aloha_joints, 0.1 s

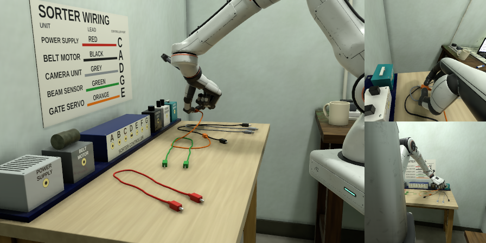R joints 35 27 97 -73 75 124, 460 -499 62, 17 -34 -93, -82 -56 6, 0, tips 25 51 154, 26 79 156, 10 64 89, -14 61 79, -31 59 72. Torso joints 382. Base. Camera 643 814 303, -10 -97 -20, -99 10 -3
[0.612, 0.472, 1.701, -1.278, 1.308, 2.171, 0.00, 0.025, 0.051, 0.154, 0.026, 0.079, 0.156, 0.010, 0.064, 0.089, -0.014, 0.061, 0.079, -0.031, 0.059, 0.072, 0.382, 0.000, 0.000, 0.000]

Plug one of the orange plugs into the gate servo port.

[0.711, 0.425, 1.780, -1.277, 1.008, 2.111, 0.00, 0.028, 0.070, 0.144, 0.030, 0.061, 0.145, 0.010, 0.064, 0.088, -0.014, 0.061, 0.079, -0.031, 0.059, 0.072, 0.382, 0.000, 0.000, 0.000]
